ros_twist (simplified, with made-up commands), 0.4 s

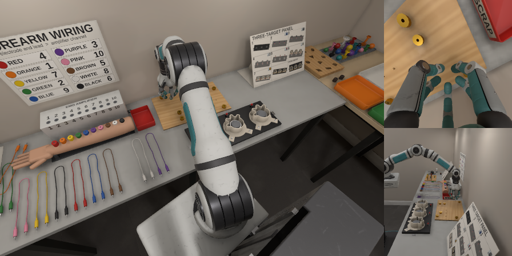R 698 -223 79, 0 0 -100, 98 -20 0, 33, tips 0 -25 147, 23 -7 146, 15 20 146, -14 20 146, -23 -7 146. Base. Head -37 54. Camera 2 141 816, 47 -36 -81, -60 -80 0

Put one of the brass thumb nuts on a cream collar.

twist: {linear: {x: 0.059, y: 0.028, z: -0.004}, angular: {x: 0.00, y: 0.00, z: 0.00}}
gripper: {position: 0.034}
thumb: {thumb_x: 0.000, thumb_y: 0.000, thumb_z: 0.000}
index: {index_x: 0.000, index_y: 0.000, index_z: 0.000}
middle: {middle_x: 0.000, middle_y: 0.000, middle_z: 0.000}
ring: {ring_x: 0.000, ring_y: 0.000, ring_z: 0.000}
little: {little_x: 0.000, little_y: 0.000, little_z: 0.000}
cmd_vel: {linear: {x: 0.000, y: 0.000}, angular: {z: 0.000}}
head: {pan: 0.00, tilt: 0.00}
